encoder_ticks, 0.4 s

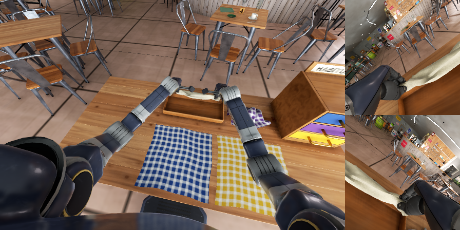R joints 15 43 -42 66 5 -53 29, 692 -135 90, 23 0 -97, 97 -1 23, 0, tips 15 41 125, 22 52 126, 4 49 126, -13 46 122, -28 49 110. L joints 12 46 -46 63 5 -54 35, 692 102 90, 22 0 -97, -97 0 -22, 0, tips 17 -48 123, 22 -61 128, 4 -47 124, -12 -47 122, -27 -49 110. Torso joints 591. Base. Head 12 54. Camera 106 14 662, 57 12 -82, 20 -98 0
2214,2536,1575,2794,2100,1440,2382,0,15,41,125,22,52,126,4,49,126,-13,46,122,-28,49,110,2184,2567,1526,2770,2100,1431,2449,0,17,-48,123,22,-61,128,4,-47,124,-12,-47,122,-27,-49,110,591,0,0,2048,2179,2667

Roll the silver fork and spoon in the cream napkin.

2228,2510,1573,2835,2108,1395,2368,0,20,78,106,19,31,116,5,39,120,-13,47,122,-28,49,110,2199,2540,1524,2813,2108,1388,2436,0,17,-60,118,20,-41,121,4,-45,123,-12,-47,122,-27,-49,110,591,0,0,2048,2178,2667
